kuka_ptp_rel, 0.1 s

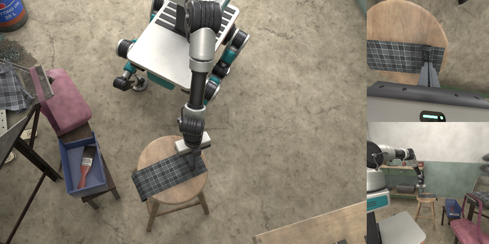R joints -34 76 -7 65 22 29 -36, 582 343 153, 13 16 -98, -77 64 0, 2. Torso joints 8. Camera 1004 436 1525, -37 -14 -92, -48 88 6

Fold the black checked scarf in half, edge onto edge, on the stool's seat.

GRIP(0.0)
